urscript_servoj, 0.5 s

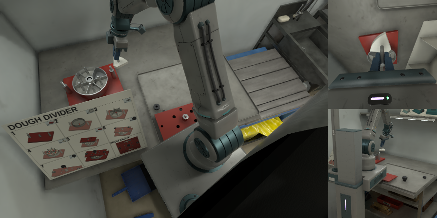R joints -1 32 4 99 21 47 91, 594 108 192, 6 31 -95, -98 18 0, 11. Torso joints 609. Base. Camera 15 224 809, 36 -24 -90, -51 -86 2
servoj([-0.0205, 0.5555, 0.0732, 1.7210, 0.3749, 0.8181, 1.5847])
rq_move(229)
set_torso([0.609])
set_base([0.000, 0.000, 0.0000])

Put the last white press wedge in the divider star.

servoj([-0.2381, 0.7042, -0.0030, 1.4839, 0.3703, 0.7982, 1.9461])
rq_move(254)
set_base([0.000, 0.000, -0.0004])
